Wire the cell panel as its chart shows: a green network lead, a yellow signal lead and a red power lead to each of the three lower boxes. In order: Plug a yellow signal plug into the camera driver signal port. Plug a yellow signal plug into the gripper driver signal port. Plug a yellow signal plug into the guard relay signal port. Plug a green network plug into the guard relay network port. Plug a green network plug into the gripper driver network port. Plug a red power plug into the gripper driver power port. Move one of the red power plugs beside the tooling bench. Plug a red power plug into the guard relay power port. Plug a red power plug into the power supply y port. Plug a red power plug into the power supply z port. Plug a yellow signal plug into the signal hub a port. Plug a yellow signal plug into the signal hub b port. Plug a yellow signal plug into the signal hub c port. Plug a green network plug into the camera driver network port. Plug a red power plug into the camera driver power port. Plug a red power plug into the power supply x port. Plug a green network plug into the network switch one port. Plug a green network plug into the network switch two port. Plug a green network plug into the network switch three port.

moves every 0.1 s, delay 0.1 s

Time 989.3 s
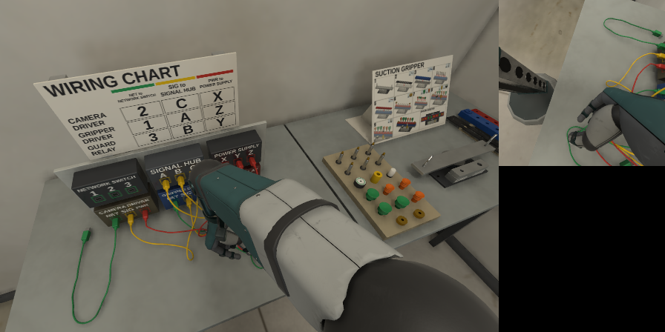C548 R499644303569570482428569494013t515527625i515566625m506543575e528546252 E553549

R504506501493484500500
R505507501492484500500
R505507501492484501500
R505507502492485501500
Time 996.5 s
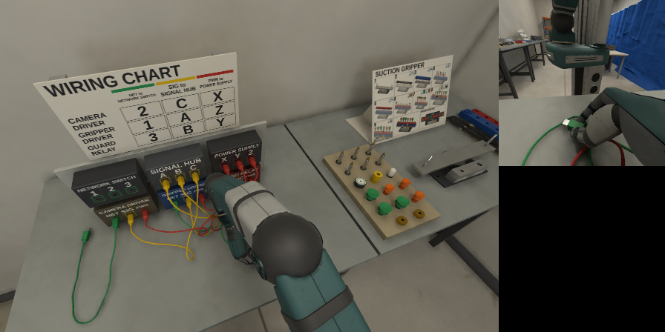C548 R510672312559580490484500401001t515535624i516559625m506544566e516582281 E553549

Rm500501498
R500498499501501500500
R500496498502501499500
R500495498502501499500
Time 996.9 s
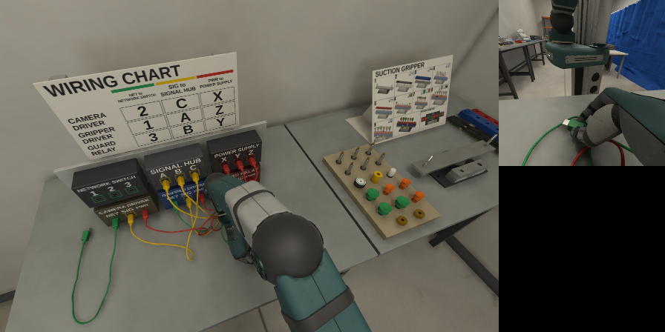C548 R510671312559580491483501401002t515536624i516559625m506545563e517581281 E553549

R500494498502501499500
R500494499502501499500
R500494498502502499500
R500494497502502498500
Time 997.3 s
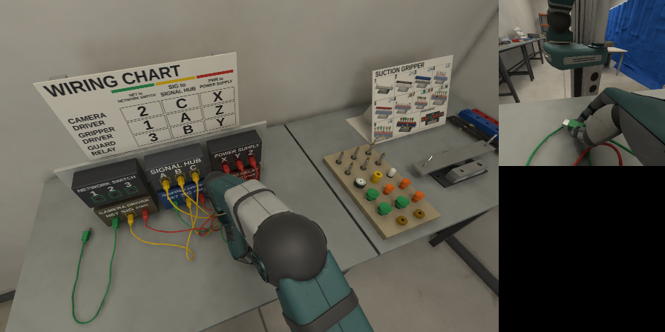C548 R509669311560580492482504402002t515536624i516559625m506545563e517579280 E553549

R500494497503503498500
R500494498504503498500
R499494498504503498500
R499494498503503498500
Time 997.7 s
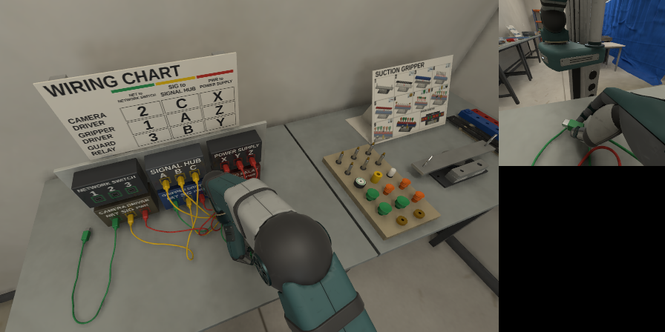C548 R509666310562578493478509403002t515536624i516559625m506545563e517576278 E553549

R499494498504504497500
R499495497505504497500
R498495497506504497500
R498495497506505497500
